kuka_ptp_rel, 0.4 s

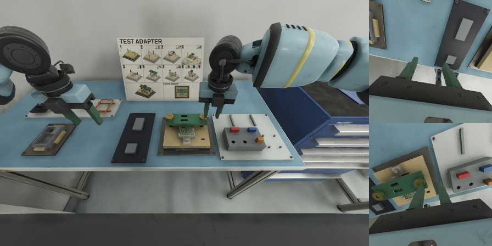R joints 130 26 -100 95 -78 85 72, 513 -100 972, 0 0 -100, -9 -100 0, 32. L joints 122 62 -83 113 97 -100 -128, 455 315 1002, 0 0 -100, 1 -100 0, 62. Torso joints 403. Base. Head 0 50. Camera 192 1 1304, 64 0 -77, 0 -100 0

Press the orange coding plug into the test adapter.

R: PTP_REL {A1 0.61, A2 17.63, A3 -2.33, A4 14.43, A5 -3.09, A6 -0.13, A7 -6.37}
L: PTP_REL {A1 -0.46, A2 0.16, A3 -0.25, A4 -0.09, A5 -0.27, A6 0.40, A7 -0.30}
SET_torso({t1 2.4})
